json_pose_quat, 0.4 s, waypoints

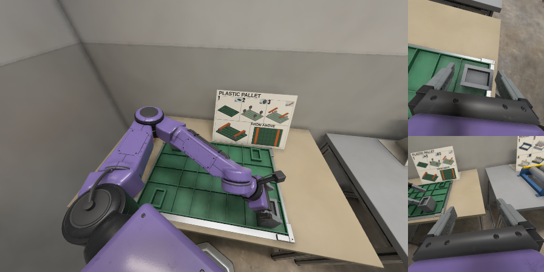R 300 -474 257, 84 38 -39, 43 -90 5, 94. L 380 -59 127, 33 -63 -71, -89 -47 0, 94. Base. Head 34 46. Camera 117 45 622, 58 39 -72, 56 -83 0
{"right": {"position": [0.300, -0.474, 0.257], "rotation": [0.100, -0.810, -0.196, -0.543], "gripper": 0.094}, "left": {"position": [0.380, -0.059, 0.127], "rotation": [0.198, 0.790, -0.477, 0.329], "gripper": 0.094}, "base": [0.000, 0.000, 0.000], "head": [0.599, 0.800]}

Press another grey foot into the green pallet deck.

{"right": {"rotation": [0.100, -0.811, -0.196, -0.543]}, "left": {"position": [0.445, 0.064, 0.148], "rotation": [0.114, 0.882, -0.278, 0.364]}}
